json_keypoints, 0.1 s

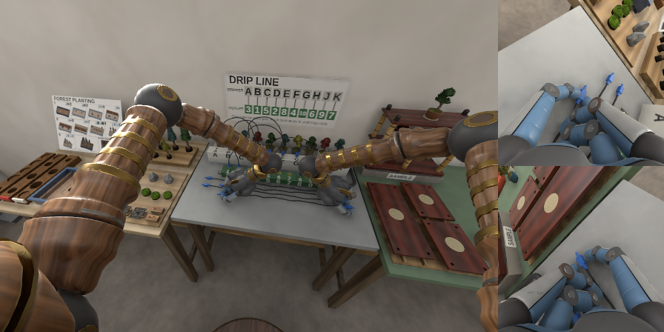R 659 -327 17, -1 -72 -70, 0 70 -72, 0, tips 0 33 125, 22 0 179, 0 -27 67, -22 1 178. L 641 214 15, -5 71 -71, -3 70 71, 0, tips 0 -33 125, 13 0 175, 0 27 67, -16 0 176. Base. Camera 120 13 700, 72 12 -68, 16 -99 0
{"right": {"points": [660.3, -240.9, 100.9, 659.2, -333.7, 24.2, 659.2, -319.8, 9.9], "thumb": [0.0, 33.0, 124.8], "index": [22.1, 0.3, 179.2], "middle": [-0.1, -26.8, 67.2], "ring": [-21.5, 0.8, 178.3]}, "left": {"points": [647.7, 128.8, 100.0, 640.9, 220.7, 22.5, 641.5, 206.6, 8.3], "thumb": [0.0, -33.0, 124.7], "index": [13.2, -0.5, 175.2], "middle": [-0.1, 26.7, 67.2], "ring": [-16.1, -0.1, 176.5]}, "base": [0.0, 0.0, 0.000]}

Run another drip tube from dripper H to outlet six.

{"right": {"points": [659.9, -241.2, 99.5, 658.6, -333.8, 22.5, 658.6, -319.8, 8.2], "thumb": [0.0, 34.0, 119.8], "index": [22.1, -0.7, 178.2], "middle": [0.9, 8.4, 26.2], "ring": [-23.5, -0.2, 179.3]}, "left": {"points": [647.8, 128.8, 100.2, 640.9, 220.7, 22.6, 641.5, 206.5, 8.4], "thumb": [0.0, -33.9, 120.6], "index": [9.2, -0.5, 173.2], "middle": [1.0, -8.2, 26.2], "ring": [-13.2, -0.9, 175.0]}, "base": [0.1, -0.1, 0.000]}
